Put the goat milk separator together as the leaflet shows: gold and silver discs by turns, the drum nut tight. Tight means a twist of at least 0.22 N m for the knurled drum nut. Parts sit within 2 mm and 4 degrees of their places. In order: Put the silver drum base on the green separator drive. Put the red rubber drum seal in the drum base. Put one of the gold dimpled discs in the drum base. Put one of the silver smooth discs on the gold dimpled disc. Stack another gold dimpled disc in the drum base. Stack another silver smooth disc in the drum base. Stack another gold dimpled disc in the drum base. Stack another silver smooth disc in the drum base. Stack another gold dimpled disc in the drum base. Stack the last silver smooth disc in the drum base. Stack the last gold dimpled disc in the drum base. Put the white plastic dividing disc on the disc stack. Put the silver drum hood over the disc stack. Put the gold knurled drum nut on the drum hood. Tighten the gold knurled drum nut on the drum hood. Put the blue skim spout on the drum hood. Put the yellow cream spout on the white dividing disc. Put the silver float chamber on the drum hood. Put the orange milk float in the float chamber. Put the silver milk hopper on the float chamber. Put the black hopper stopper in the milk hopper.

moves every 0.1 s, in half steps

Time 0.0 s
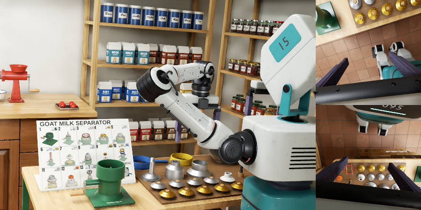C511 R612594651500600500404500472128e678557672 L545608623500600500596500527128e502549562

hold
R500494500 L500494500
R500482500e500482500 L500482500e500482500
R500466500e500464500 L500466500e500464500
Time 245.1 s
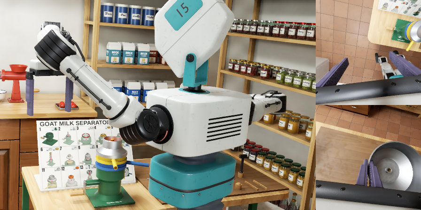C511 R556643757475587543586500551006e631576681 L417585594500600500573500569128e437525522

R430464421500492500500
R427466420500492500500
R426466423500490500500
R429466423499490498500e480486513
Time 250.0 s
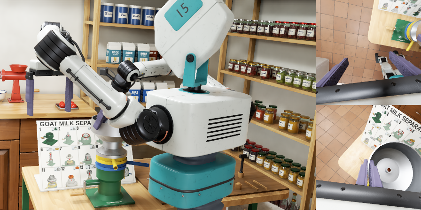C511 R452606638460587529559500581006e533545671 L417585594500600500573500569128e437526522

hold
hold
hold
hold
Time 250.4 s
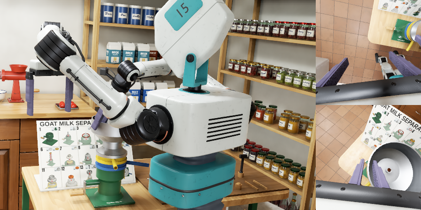C511 R452606638460587529558500581026e533545671 L417585594500600500573500569128e437526522

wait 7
R500502500500500500474
hold
hold
hold
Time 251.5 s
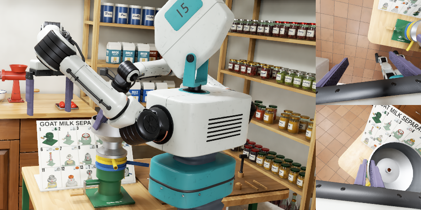C511 R452606638460587529559500581006e533545671 L417585594500600500573500569128e437526522

hold
hold
R501498502
R501498504
R502498506
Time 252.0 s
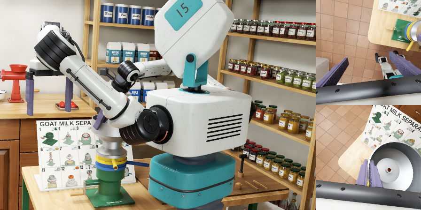C511 R452606639460587529559500581006e533545672 L417585594500600500573500569128e437526522

hold
R500500503503500500520
hold
R500498500
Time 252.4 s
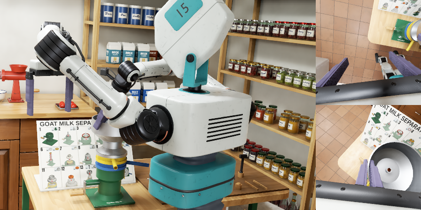C511 R452606639460587529559500581018e533545672 L417585594500600500573500569128e437526522

R500498500500500500500
hold
hold
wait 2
R502488499
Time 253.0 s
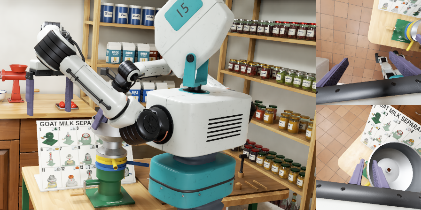C511 R452606639460587529559500581026e533545672 L417585594500600500573500569128e437526522

R502472499
R503454500
R504448502500500500512
R516464510500496500500
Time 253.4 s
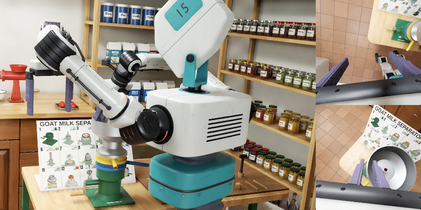C511 R453596639459587529558500581026e535541671 L417585594500600500573500569128e437526522

R533486520500494497500
R556498535499490496500
R574502546499488496500e575504553
R587504551498486494500e590508556
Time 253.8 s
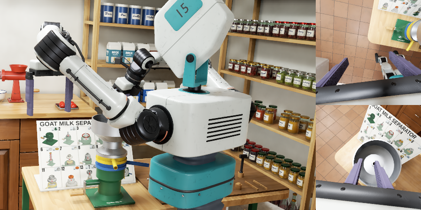C511 R467596647459588525551499586038e546542680 L417585594500600500573500569128e437526522

R591500553499484493500
R589500555499484493500
R587502556499484493500
R587512556499484493500
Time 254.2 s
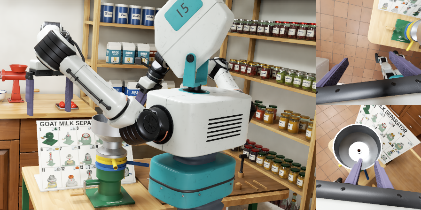C511 R486596660460589520540497592038e569546691 L417585594500600500573500569128e437526522

R587522556499484493500
R587530556499486493500
R588534553499486493500
R585536553499486493500e609542493
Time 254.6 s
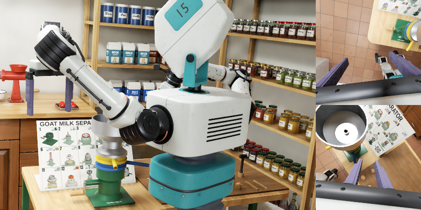C511 R505602672462591515529496596038e593557695 L417585594500600500573500569128e437526522

R585536553499484493500
R587534551499484493500
R589536552501486492500
R589536552501486492500
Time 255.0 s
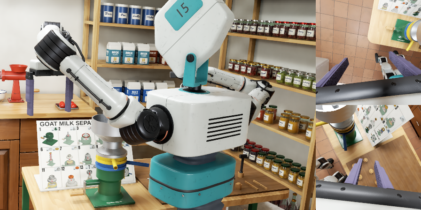C511 R525610683465593511517495598038e617567689 L417585594500600500573500569128e437526522

R589536552499484493500
R589536552499484493500
R588536553499484493500
R587534551499486493500
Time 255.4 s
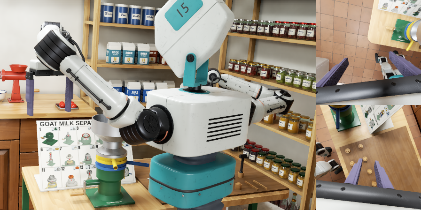C511 R544618695468594505505496600038e635574677 L417585594500600500573500569128e437526522

R587534551501486494500
R587534551501484494500
R588534553499484493500e529514462
R589534555501484492500e519514469
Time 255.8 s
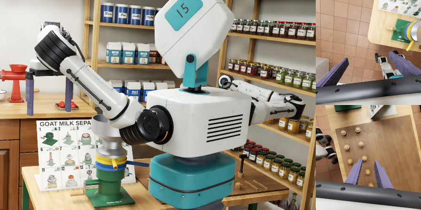C511 R564626707471596501493497600038e644577667 L417585594500600500573500569128e437526522

R587534556502484493500e515510478
R587536556501486494500e509502485
R586538554499486493500e505502491
R585536555501484492500
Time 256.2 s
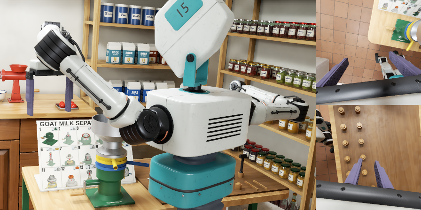C511 R583634719475597498481497598038e647579663 L417585594500600500573500569128e437525522

R585534555502484493500
R586532554501484494500
R588532553499486493500
R588532553501486492500
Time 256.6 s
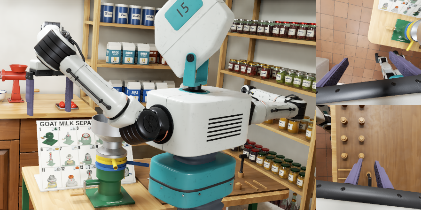C511 R602641731480598494470499595038e646577665 L417585594500600500573500569128e437525522

R587532551502484493500
R577528546501486494500
R562524540501490494500
R538522526502494496500
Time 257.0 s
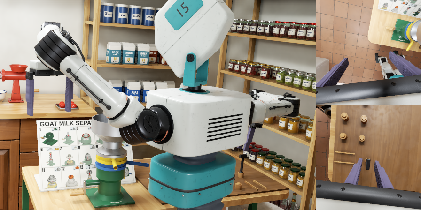C511 R618647740483598492461501592038e641576670 L417585594500600500573500569128e437525522

R517520512503496498500
R504512505
hold
hold
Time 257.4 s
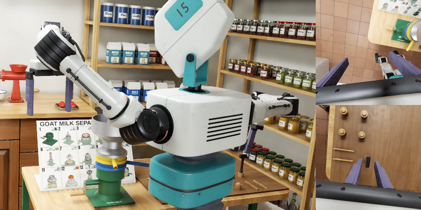C511 R619649741484598493460500592038e641576671 L417585594500600500573500569128e437525522

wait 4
R498500501
hold
hold
hold
R499506498
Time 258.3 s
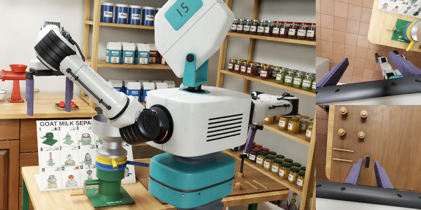C511 R619649741484599494460500592038e640576671 L417585594500600500573500569128e437525522

R500514497500498500500
R502526496
R502534496500498500500
R502530499
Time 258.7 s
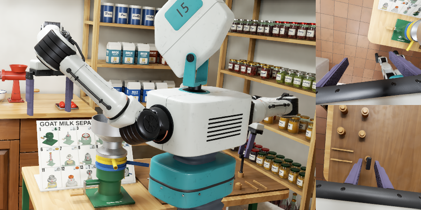C511 R619655740484599493459500591038e640577671 L417585594500600500573500569128e437525522

R501520502
R500510500
hold
R500500500
R500500500500500500462
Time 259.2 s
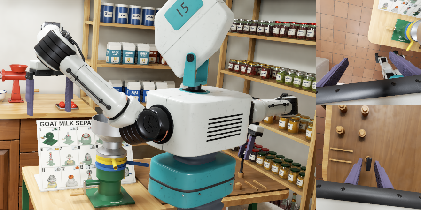C511 R619657740484599493459500591038e640577672 L417585594500600500573500569128e437525522

hold
hold
hold
hold
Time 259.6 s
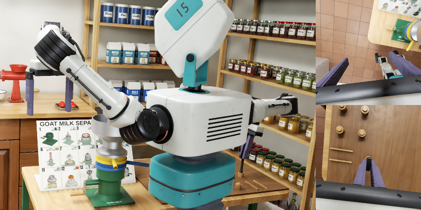C511 R619657740484599493459500591013e640577672 L417585594500600500573500569128e437525522

hold
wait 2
R500486500
R498470501
R494450499
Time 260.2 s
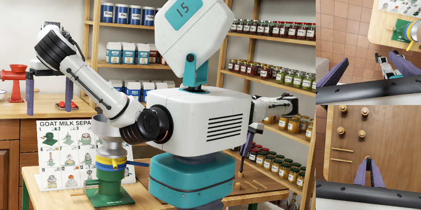C511 R619653740484599493459500591013e641576671 L417585594500600500573500569128e437525522

R487436493e504504492
R468438482e508506488
R446448471e507504487
R431454461e507502489
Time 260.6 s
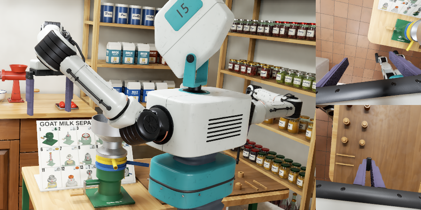C511 R610640736485599494459499591013e643577669 L418585594500600500573500568128e437526522

R420458454
R416456452
R416454452
R415454450
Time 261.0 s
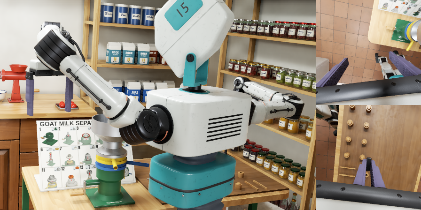C511 R592630725485599494459499591013e644577668 L417585594500600500573500569128e437525522

R415456450
R413454454
R412454457
R414454459498500501500
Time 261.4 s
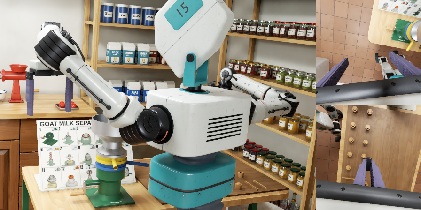C511 R573620715485599494459499591013e640576672 L417585594500600500573500569128e437525522

R417454456
R417454453
R419454452498502501500
R416454452
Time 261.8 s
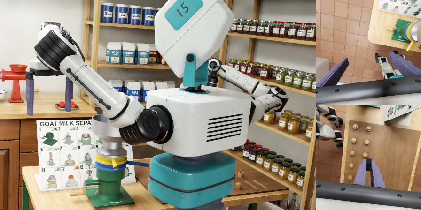C511 R555610705485599494460500592013e631573681 L417585594500600500573500569128e437525522

R414454453e440470540
R416452455e437466537
R418450455e432464533
R420452454e431464529
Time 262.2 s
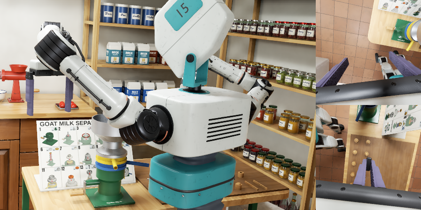C511 R536599694485599493460500592013e616565689 L417585594500600500573500569128e437526522

R418454455e423462525
R416454455e421460519
R417454456
R418452455
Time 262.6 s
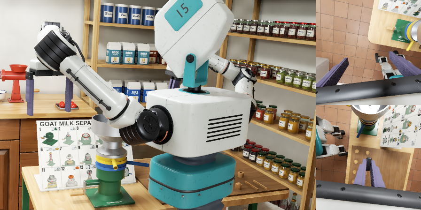C511 R518589684485599493460500592013e598556694 L417585594500600500573500569128e437526522

R420452451
R419452449
R415454450
R414454453
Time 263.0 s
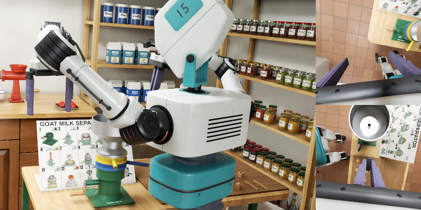C511 R500578673485599493460500592013e578547692 L417585594500600500573500569128e437526522

R413458454e423446467
R410472454e429446459
R412490453501502502500e426466462
R416522455e432494472
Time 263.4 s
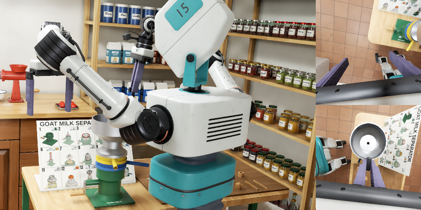C511 R481574662485599493461500592013e560537684 L417585594500600500573500569128e437525522

R424548458
R436562464500500503500
R446562471
R464548480
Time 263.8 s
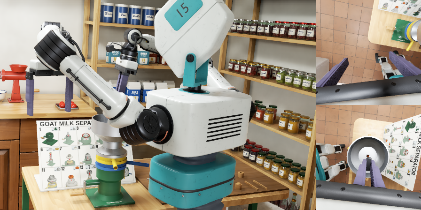C511 R467586655484599493461500592013e548540680 L417585594500600500573500569128e437526522

R479530489
R492514496
R499504498
hold
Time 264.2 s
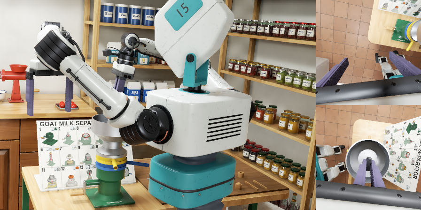C511 R466589654484598493461500592013e546542680 L417585594500600500573500569128e437526522

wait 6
R504508502
R507516502
R504524502
R501528502
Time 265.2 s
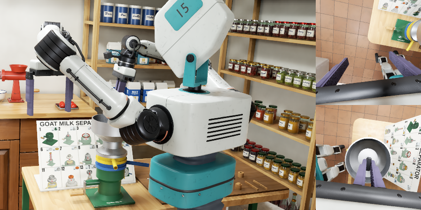C511 R466592654484598494461500592013e547543681 L418585594500600500573500569128e437526522

R500526500
R500518500
R500510500
hold
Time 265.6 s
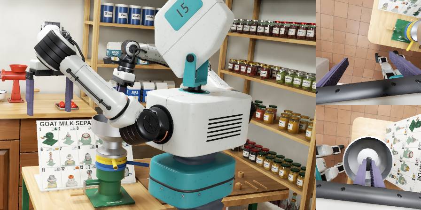C511 R466596654484598493461500592013e547545682 L417585594500600500573500569128e437526522

hold
R500500500500500500523
hold
hold
hold
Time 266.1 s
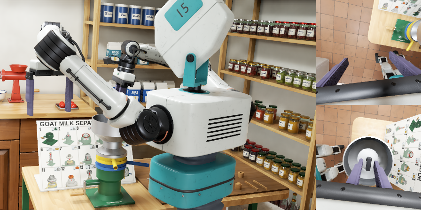C511 R466596654484598493461500592036e547545682 L417585594500600500573500569128e437526522

hold
hold
R500490500
R501476502
R503458500
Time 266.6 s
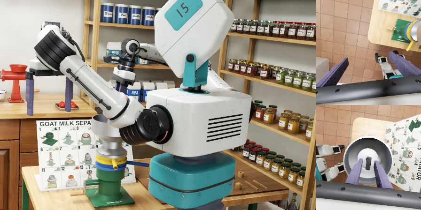C511 R467594654484598493461500592036e547544682 L417585594500600500573500569128e437526522

R506446501500500500540
R520450497500500500540
R540464496500500500540
R563478496500500500540
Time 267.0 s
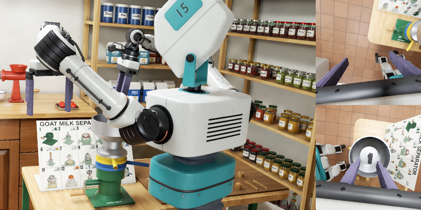C511 R471584654484598493461500592061e550540681 L417585594500600500573500569128e437526522

R580490495500500500540
R591494492500500500540e575494524
R595494491499500498528e577496520
R588496492
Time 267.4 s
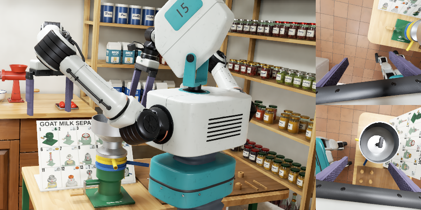C511 R490582653483598494461499592128e567539687 L417585594500600500573500569128e437526522

R575496494
R553498496
R533498497
R516500498
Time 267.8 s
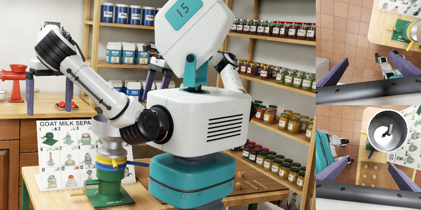C511 R503581652483598493461499592128e577541689 L418585594500600500573500569128e437526522

hold
hold
hold
hold
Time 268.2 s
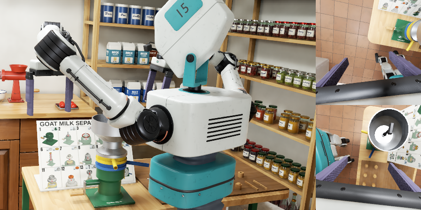C511 R503581652484598493461500592128e577541689 L417585594500600500573500569128e437526522

hold
hold
hold
hold
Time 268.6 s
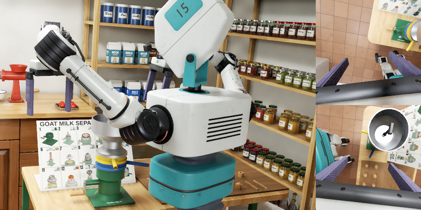C511 R503581652484598493461500592128e577541689 L417585594500600500573500569128e437526522

hold
hold
hold
hold
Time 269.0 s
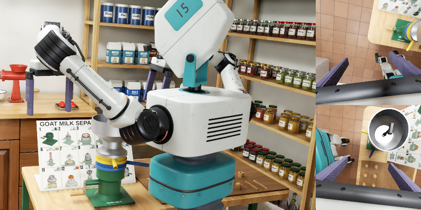C511 R503581652484598493461500592128e577541689 L417585594500600500573500569128e437526522

done
